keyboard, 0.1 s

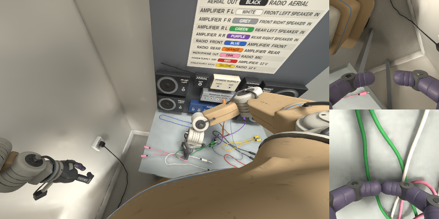R 125 714 241, -7 100 0, -9 0 -100, 0, tips 0 -11 128, 0 3 131. L -327 538 101, 11 98 17, -85 0 53, 21, tips 0 19 130, 0 -19 131. Base. Head -26 50. Camera 713, 0 77 64, 100 0 0

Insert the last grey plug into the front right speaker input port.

R> a17 w3 thumb 0 7 -3 index 0 -4 -5
